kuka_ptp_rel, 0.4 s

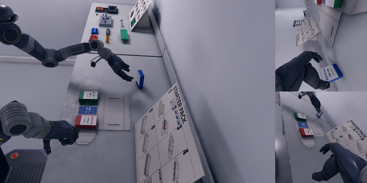R joints 83 65 -65 114 86 -87 -17, 403 -290 981, 0 0 -100, 77 64 0, 75, tips 16 2 125, 24 92 126, 6 91 126, -10 40 66, -21 39 60. L joints 45 45 -48 81 64 -53 -99, 667 233 938, 83 14 -54, -16 99 0, 75, tips 15 -2 125, 24 -91 126, 6 -92 125, -10 -40 66, -21 -39 59. Torso joints 542. Base. Camera 571 -805 1634, 12 78 -61, 99 -7 10

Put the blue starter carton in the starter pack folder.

R: GRIP(75.0)
L: PTP_REL {A1 0.20, A2 -1.23, A3 0.13, A4 -0.35, A5 0.57, A6 2.47, A7 -3.28}
